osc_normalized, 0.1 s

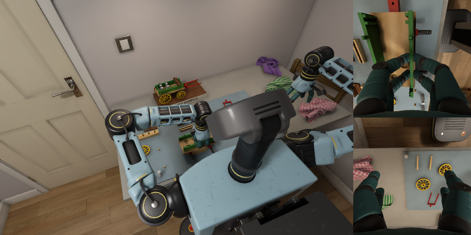R 305 -471 1036, 0 0 -100, 0 100 0, 112, tips 19 -66 131, 19 66 131, -19 66 131, -19 -66 131. L 337 -19 912, 5 1 -100, -100 2 -5, 0, tips 19 6 130, 19 -8 131, -19 -8 131, -19 7 130. Base. Camera -100 190 1629, 66 -16 -74, -33 -94 -8

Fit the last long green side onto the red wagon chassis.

[0.000, 0.000, 0.000, 0.000, 0.000, 0.000, -1.00, 0.000, 0.000, 0.000, 0.000, 0.000, 0.000, 0.000, 0.000, 0.000, 0.000, 0.000, 0.000, 0.000, 0.000, 0.000, 0.000, 0.000, 0.000, 1.00, 0.000, 0.000, 0.000, 0.000, 0.000, 0.000, 0.000, 0.000, 0.000, 0.000, 0.000, 0.000, 0.000, 0.000, 0.000]
